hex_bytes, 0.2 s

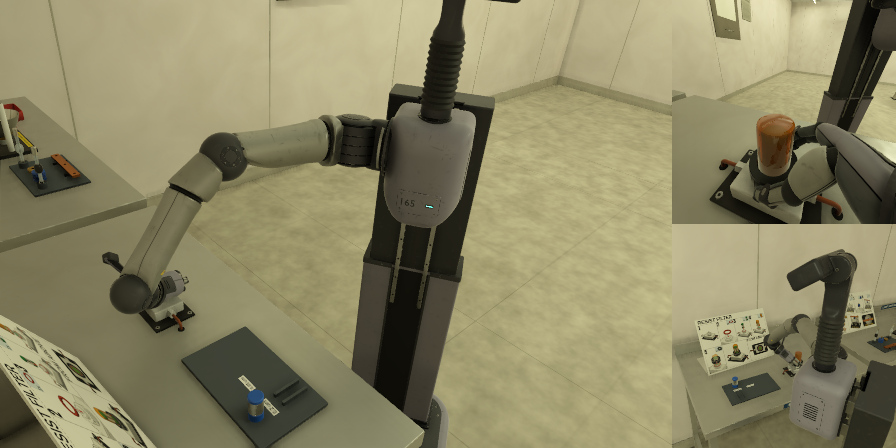R -326 721 883, -44 72 53, 76 -1 65, 55, tips 13 4 105, 20 72 105, 5 71 105, -9 37 46. Base. Camera 776, 4 52 85, 100 -7 0

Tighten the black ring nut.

80E7FE80A9BF8146474307FD7DA7FF802824801800823802800800800800800800
